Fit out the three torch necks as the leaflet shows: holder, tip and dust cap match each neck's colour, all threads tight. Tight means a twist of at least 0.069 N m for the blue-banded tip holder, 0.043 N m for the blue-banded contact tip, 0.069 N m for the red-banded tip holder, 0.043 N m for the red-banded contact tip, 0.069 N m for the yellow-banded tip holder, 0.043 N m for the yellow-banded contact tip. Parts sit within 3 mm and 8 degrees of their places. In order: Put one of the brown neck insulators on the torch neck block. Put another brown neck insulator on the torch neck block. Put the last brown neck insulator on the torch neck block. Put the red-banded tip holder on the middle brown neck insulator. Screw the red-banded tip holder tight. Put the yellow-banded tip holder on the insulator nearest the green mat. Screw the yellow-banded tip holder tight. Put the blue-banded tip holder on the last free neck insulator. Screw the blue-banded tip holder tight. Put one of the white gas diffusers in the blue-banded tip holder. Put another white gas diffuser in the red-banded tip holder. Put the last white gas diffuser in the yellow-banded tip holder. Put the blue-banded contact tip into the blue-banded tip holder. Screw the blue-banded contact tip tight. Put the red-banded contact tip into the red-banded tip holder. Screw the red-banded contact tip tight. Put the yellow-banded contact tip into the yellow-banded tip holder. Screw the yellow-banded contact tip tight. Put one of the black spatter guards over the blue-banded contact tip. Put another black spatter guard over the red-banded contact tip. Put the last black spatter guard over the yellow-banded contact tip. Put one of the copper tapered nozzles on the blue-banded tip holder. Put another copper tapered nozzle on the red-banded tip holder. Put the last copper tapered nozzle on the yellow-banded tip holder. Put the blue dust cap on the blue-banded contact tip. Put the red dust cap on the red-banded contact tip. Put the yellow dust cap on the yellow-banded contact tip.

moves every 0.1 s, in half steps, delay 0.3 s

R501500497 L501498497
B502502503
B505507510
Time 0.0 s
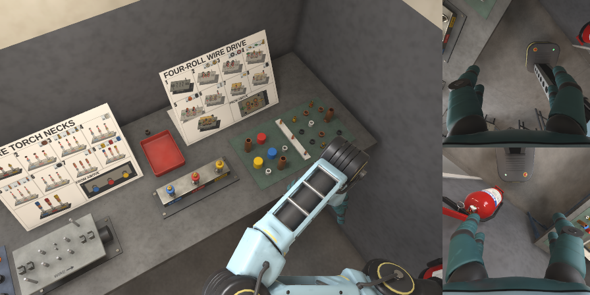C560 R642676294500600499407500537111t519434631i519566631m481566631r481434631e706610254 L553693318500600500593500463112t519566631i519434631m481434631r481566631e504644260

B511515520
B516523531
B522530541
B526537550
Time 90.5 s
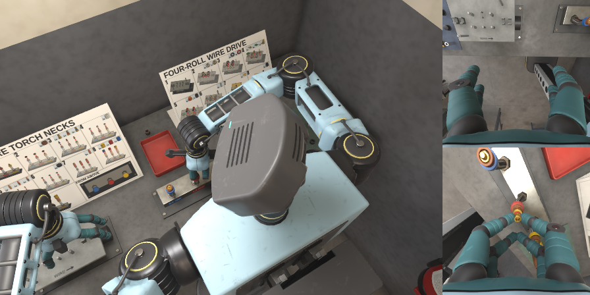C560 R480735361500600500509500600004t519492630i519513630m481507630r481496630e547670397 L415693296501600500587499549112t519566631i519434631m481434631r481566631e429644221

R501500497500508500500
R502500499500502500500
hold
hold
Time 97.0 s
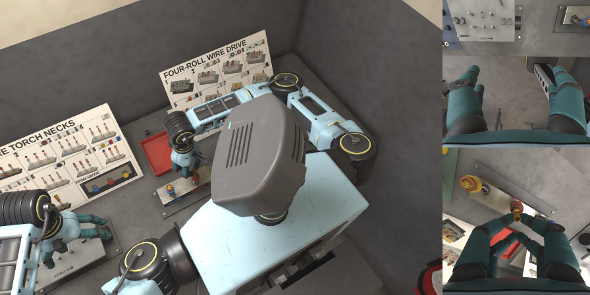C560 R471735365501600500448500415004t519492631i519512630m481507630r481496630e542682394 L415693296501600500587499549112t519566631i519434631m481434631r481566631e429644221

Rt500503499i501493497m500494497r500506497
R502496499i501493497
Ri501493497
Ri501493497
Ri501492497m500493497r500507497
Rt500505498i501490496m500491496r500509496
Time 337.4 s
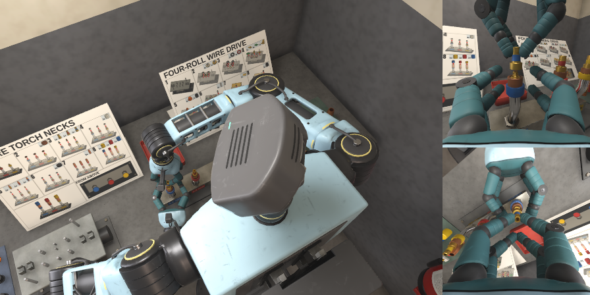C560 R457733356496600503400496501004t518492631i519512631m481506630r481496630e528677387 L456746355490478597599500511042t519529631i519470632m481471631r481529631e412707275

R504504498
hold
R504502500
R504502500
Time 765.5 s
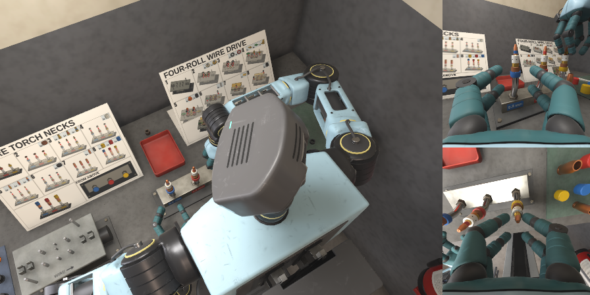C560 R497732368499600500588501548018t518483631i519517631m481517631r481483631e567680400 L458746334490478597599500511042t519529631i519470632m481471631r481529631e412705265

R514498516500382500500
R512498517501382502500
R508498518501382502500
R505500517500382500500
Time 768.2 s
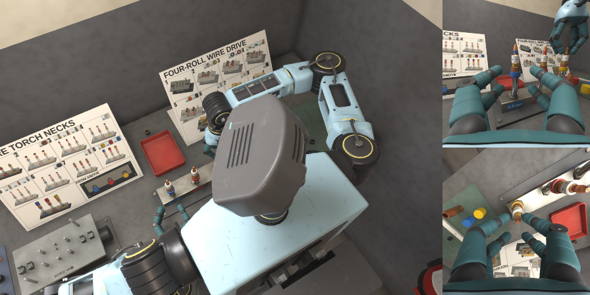C560 R496732377500600500400500498018t518483631i519517631m481517631r481483631e568672401 L458746334490478597599500511042t519529631i519470632m481471631r481529631e412705265

Rt500506500m500495500r500506500
Rt500506500m500495500r500506500
Rt500500499m500495500
Rt500502499i500497499m500499499r500502499
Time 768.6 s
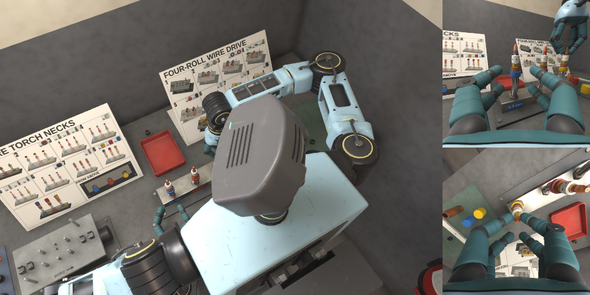C560 R496732377500600500400500498007t518490631i519514632m481511631r481490631e568672401 L458746334490478597599500511042t519529631i519470632m481471631r481529631e412705265

Rt500507497i500488496m500492496r500509495
Rt500513495i500481492m500484492r500517491
Rt500515493i500478489m500480489r500520488
hold
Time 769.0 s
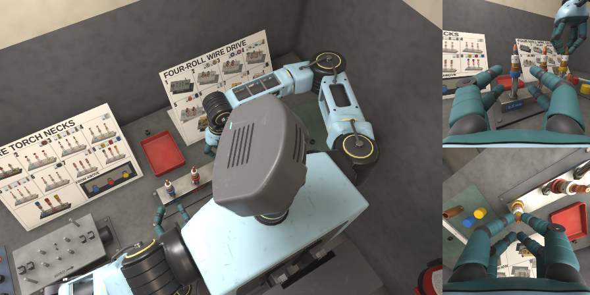C560 R496732377500600500400500498004t518492631i519513631m481507630r481495631e568672401 L458746334490478597599500511042t519529631i519470632m481471631r481529631e412705265

Ri500478489
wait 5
R504498498498512501500
R507498497498534501500
R511496495500554500500
R513496494500566500500
R512498493500570500500
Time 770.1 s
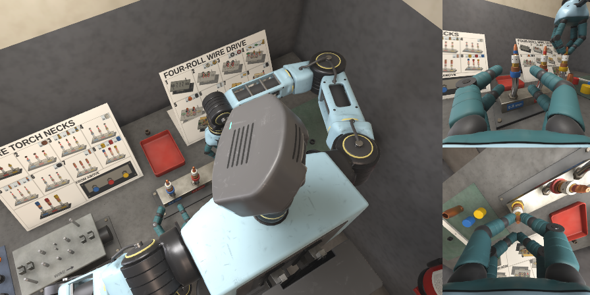C560 R496732377500600500400500501003t518493631i519513631m481506630r481496630e569672401 L458746334490478597599500511042t519529631i519470632m481471631r481529631e412705265

R510498493500572500500
R510498493500572500500
R509496492500572500500
R509496492500572500500
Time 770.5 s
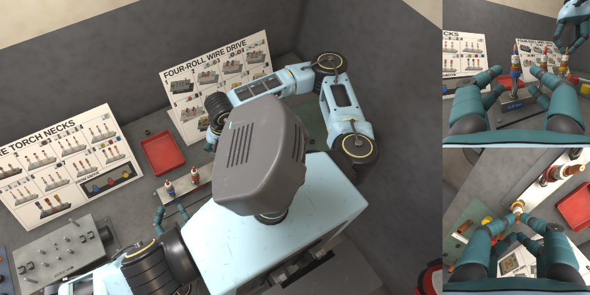C560 R498732377500600499406500535003t518493631i519513631m481506630r481496630e570673401 L458746334490478597599500511042t519529631i519470632m481471631r481529631e412705265

R509496490500574500500
R506498489501574502500
R506498489501572502500
R505498487499572503500
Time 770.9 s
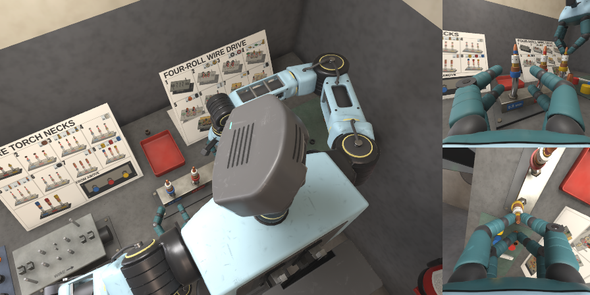C560 R499732375500600500428500569003t518493631i519513631m481506630r481496630e571674401 L458746334490478597599500511042t519529631i519470632m481471631r481529631e412705265

R503498488498572501500
R502498486498572501500
R502498486500572500500
R500498485500572500500
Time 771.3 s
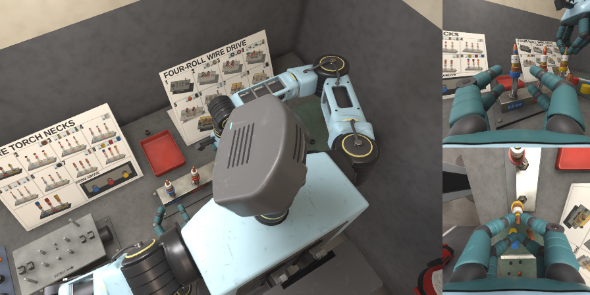C560 R500732374499600500461500592003t518493631i519513631m481506630r481496630e571675401 L458746334490478597599500511042t519529631i519470632m481471631r481529631e412705265

R498498486500572500500
R498498486500572500500
R496498486500572500500
R496498486500572500500
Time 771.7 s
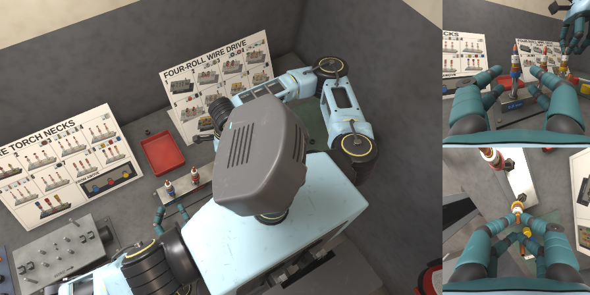C560 R499732372500600500506500600003t518493631i519513631m481506630r481496630e570676401 L458746334490478597599500511042t519529631i519470632m481471631r481529631e412705265

R495496489500572500500
R495496489500572500500
R493498490501572502500
R493498490501572502500
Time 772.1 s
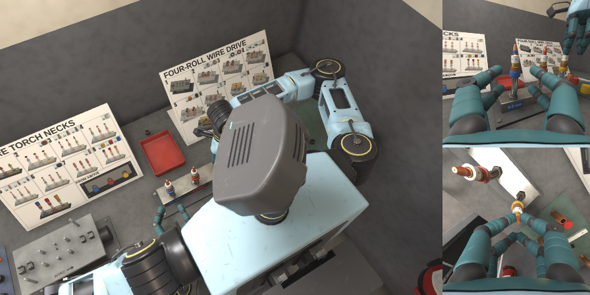C560 R499732370500600500545500590003t518493631i519513631m481506630r481496630e569678400 L458746334490478597599500511042t519529631i519470632m481471631r481529631e412705265

R492498492501572502500e491502500
R492498492500572500500
R490498493500572500500
R491498495500572500500
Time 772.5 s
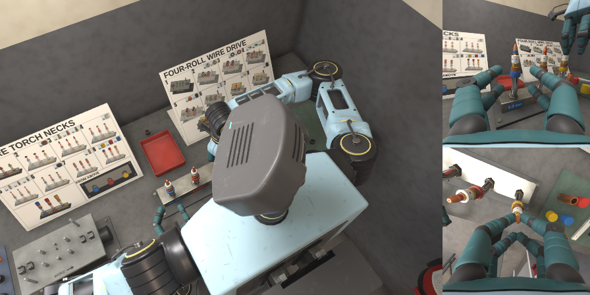C560 R497732369499600500576500565003t518493631i519513631m481506630r481496630e567679400 L458746334490478597599500511042t519529631i519470632m481471631r481529631e412705265

R491498495500572500500
R489498496500572500500
R489498496500572500500
R490498498501572502500
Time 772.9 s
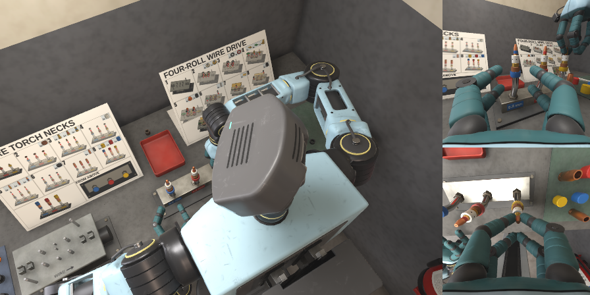C560 R496732368500600500595500530003t518493631i519513631m481506630r481496630e565680400 L458746334490478597599500511042t519529631i519470632m481471631r481529631e412705265

R491498500501572502500
R491498500500572500500
R490498502500572500500
R491498504500572500500
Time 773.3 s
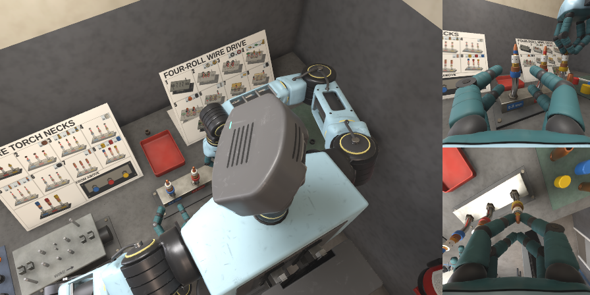C560 R494732368500600500600501495003t518493631i519513631m481506630r481496630e564681399 L458746334490478597599500511042t519529631i519470632m481471631r481529631e412705265

R491496504500574500500
R492496506500574500500
R493496505500572500500
R495496509500572500500
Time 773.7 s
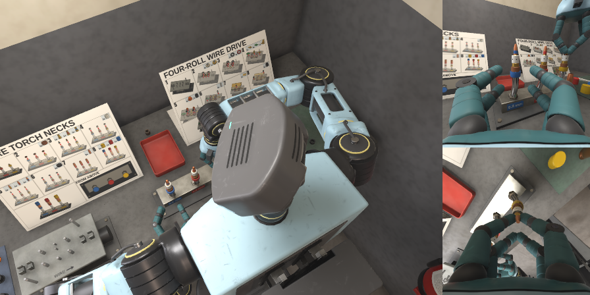C560 R492732369500600500590500456003t517493631i519513631m481506630r481496630e562683399 L458746334490478597599500511042t519529631i519470632m481471631r481529631e412705265

R498498510500572500500t502513493i499478489
R499498512500572500500t502511494i499482491m500484491r500516491
R500498511502572499500t502513494i498480490m500482491r500518490
R504498514502572499500i498479490m500481490
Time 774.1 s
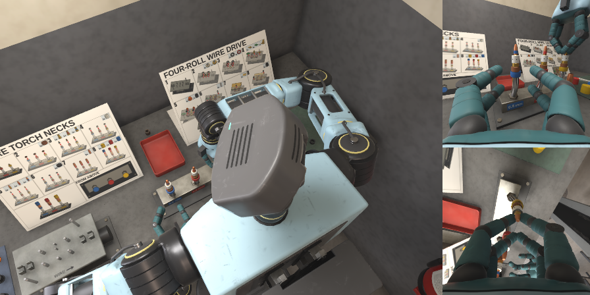C560 R491732370500600500565500424002t517493631i519512631m481506630r481496630e562684398 L458746334490478597599500511042t519529631i519470632m481471631r481529631e412705265

R506498513502572499500i498480490r500519489
R506498515500574500500i498480490
R505498498500484500500t502513493i498480490
R508498492i498481490
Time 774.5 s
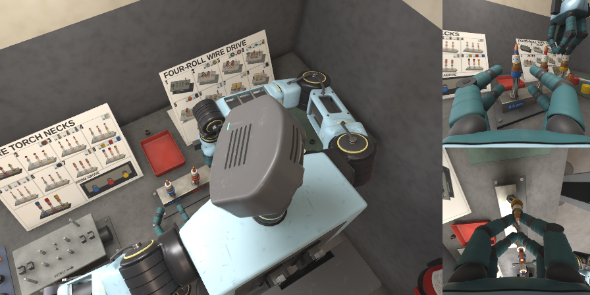C560 R490732372500600500530500405001t518494631i519511631m481506630r481496630e562686398 L458746334490478597599500511042t519529631i519470632m481471631r481529631e412705265

Ri498481490
Rt501512494i498481490
Ri498481491
Ri498481491
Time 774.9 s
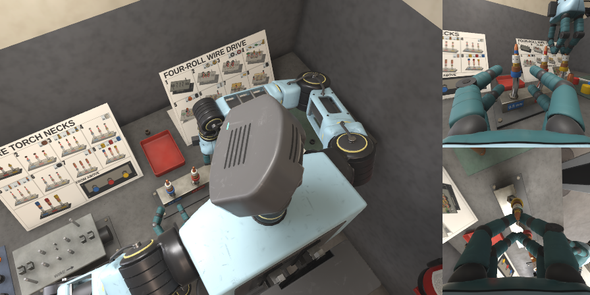C560 R489732372499600500528500404000t518495630i519510630m481506630r481496630e562686398 L458746334490478597599500511042t519529631i519470632m481471631r481529631e412705265

R504500500500500500500i498481491
Ri498481491
Ri498481491
R506498499i498482491
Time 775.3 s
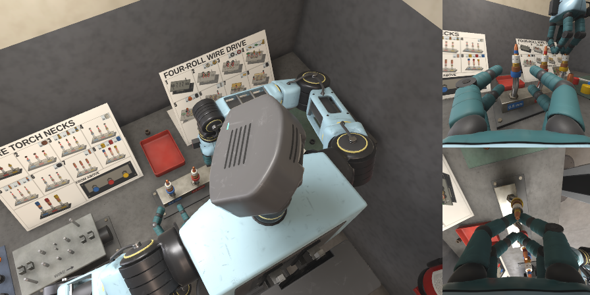C560 R489732372499600500531500405000t518495630i519510630m481506630r481496630e562686398 L458746334490478597599500511042t519529631i519470632m481471631r481529631e412705265

Rt501509496i499487494m500487493r500514493
Rt500502499i500496498m500496498r500504498
Rt500499500i500501500m500501500r500499500
Rt500497500i500503500m500503500r500497500
Rt500494500i500505500m500505500r500494500
Rt500489500i500510500m500508500r500490500
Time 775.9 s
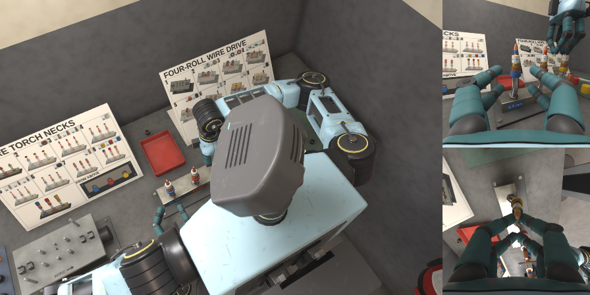C560 R489732372499600500531500405001t518493631i519511630m481508631r481495631e561686398 L458746334490478597599500511042t519529631i519470632m481471631r481529631e412705265

Rt501489499i500511500m500508500r500490500
R502500499t501494500i500504500
Rt500499500i500498500
hold
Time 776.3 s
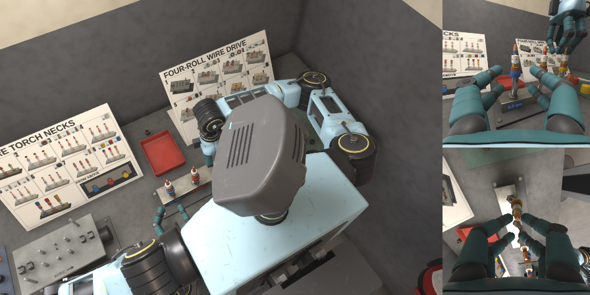C560 R490732372500600500531500405019t518483631i519519631m481514631r481486631e561686398 L458746334490478597599500511042t519529631i519470632m481471631r481529631e412705265

hold
hold
R505498496500484500500
R507498495500468500500
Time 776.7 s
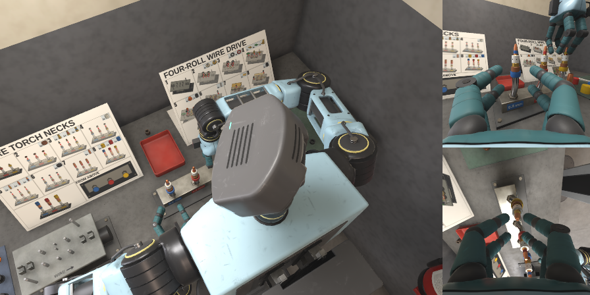C560 R490732372500600500531500405019t518482631i519518631m481517631r481483631e561686398 L458746334490478597599500511042t519529631i519470632m481471631r481529631e412705265

R509498492500446500500
R509500490500428500500
R510500487501416502500
R510500487501412502500
R511498486501412502500
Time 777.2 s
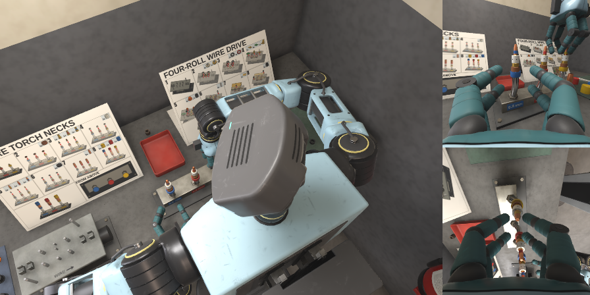C560 R490732371500600500549500413018t518482631i519517631m481517631r481483631e562685398 L458746334490478597599500511042t519529631i519470632m481471631r481529631e412705265

R512498488502414499500
R513498490500424500500
R511500495500440500500
R507500497500462500500
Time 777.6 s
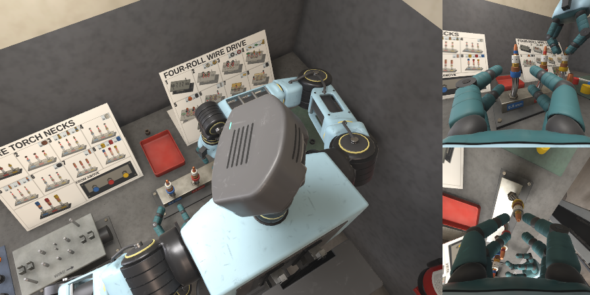C560 R492732369499600500587501450018t518482631i519517631m481517631r481483631e562683399 L458746334490478597599500511042t519529631i519470632m481471631r481529631e412705265

hold
R504498498
hold
hold
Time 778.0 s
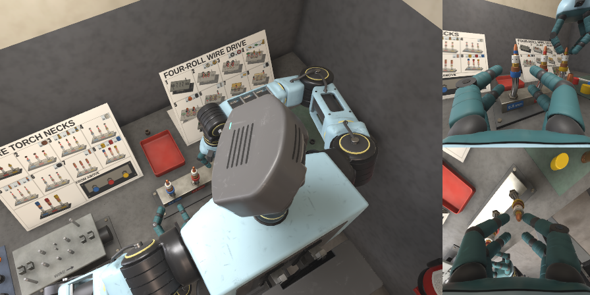C560 R493732368499600500597501475018t518482631i519517631m481517631r481483631e563682399 L458746334490478597599500511042t519529631i519470632m481471631r481529631e412705265

R504500500
R507500501
R507500501
R507500501
hold
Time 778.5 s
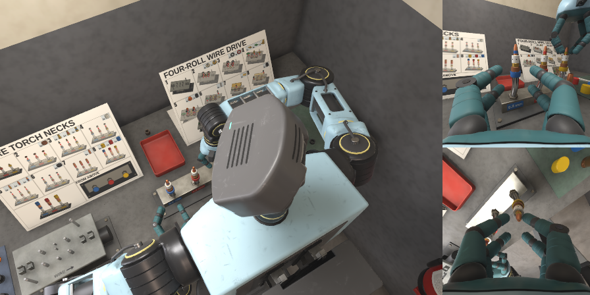C560 R493732368499600500597501476018t518482631i519517631m481517631r481483631e563682399 L458746334490478597599500511042t519529631i519470632m481471631r481529631e412705265

hold
hold
R502498499
R503498501
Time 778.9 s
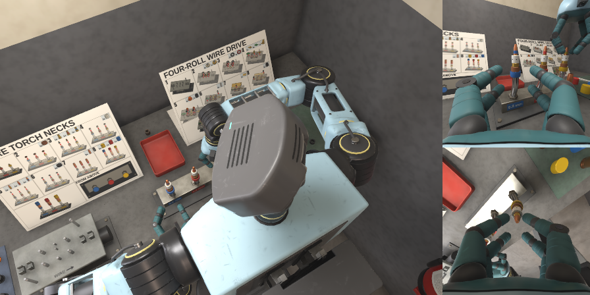C560 R494732369499600500597501476018t518482631i519517631m481517631r481483631e564682399 L458746334490478597599500511042t519529631i519470632m481471631r481529631e412705265

hold
hold
hold
hold
hold
R501500497
R501502497
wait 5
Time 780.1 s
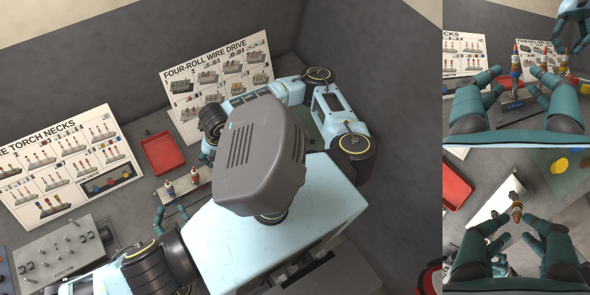C560 R494732369499600500597501476018t518482631i519517631m481517631r481483631e564682399 L458746334490478597599500511042t519529631i519470632m481471631r481529631e412705265

Rt500504500i500496500m500496500r500504500
hold
Rt500504500
Rt500504500i500496500m500496500r500504500
Rt500504500i500496500m500496500r500504500
Rt500504500i500501500m500496500r500504500
Rt500504500m500496500r500504500
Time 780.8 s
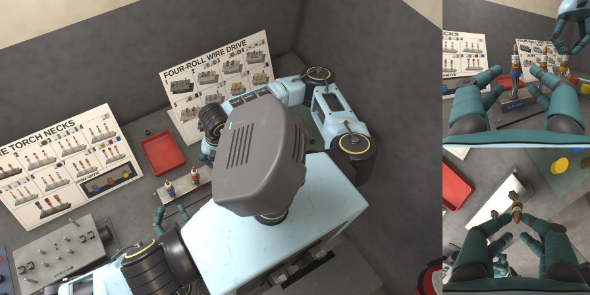C560 R494732369499600500597501476010t518487631i519514631m481513631r481487631e564682399 L458746334490478597599500511042t519529631i519470632m481471631r481529631e412705265

Rt500499500m500496500r500504500
Rm500496500r500504500
Rm500496500r500504500
Rt500503499i500497499m500497499r500503499
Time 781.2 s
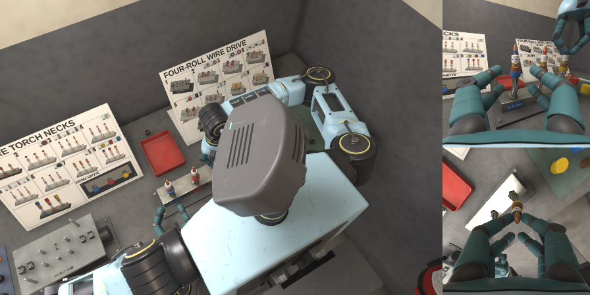C560 R493732369499600500597501476008t518490631i519515631m481509631r481491631e564682399 L458746334490478597599500511042t519529631i519470632m481471631r481529631e412705265

Rt500510496i500487495m500488494r500512494
Rt500504500i500496500m500497500r500503500
Rt500501499i500497499m500496498r500504498
Rt500507497i500488495m500487494r500513494
Rt500513493i500478489m500478487r500522487
Rt500515492i500477487m500476485r500524485
Ri500477488
